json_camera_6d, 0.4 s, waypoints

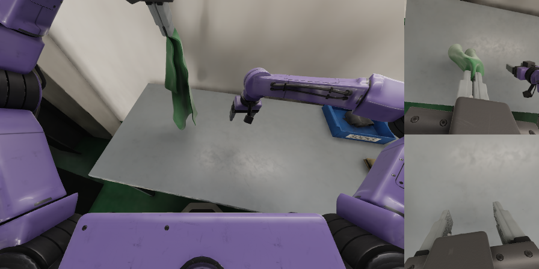R 172 -79 609, 0 39 92, 100 -1 0, 70. L -89 -272 343, 11 21 97, 97 17 -15, 5. Base. Head 0 57. Camera 1453, 0 -54 -84
{"right": {"position": [0.172, -0.079, 0.609], "rotation": [-0.010, -0.923, 0.385, 1.000, -0.010, 0.002], "gripper": 0.070}, "left": {"position": [-0.089, -0.272, 0.343], "rotation": [0.200, -0.963, 0.181, 0.973, 0.174, -0.150], "gripper": 0.005}, "base": [0.000, 0.000, 0.000], "head": [0.000, 1.000]}

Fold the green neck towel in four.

{"right": {"position": [0.172, -0.079, 0.609], "rotation": [-0.010, -0.923, 0.385, 1.000, -0.010, 0.002], "gripper": 0.070}, "left": {"position": [-0.089, -0.272, 0.343], "rotation": [0.200, -0.963, 0.180, 0.973, 0.174, -0.150], "gripper": 0.007}, "base": [0.000, 0.000, 0.000], "head": [0.001, 1.000]}
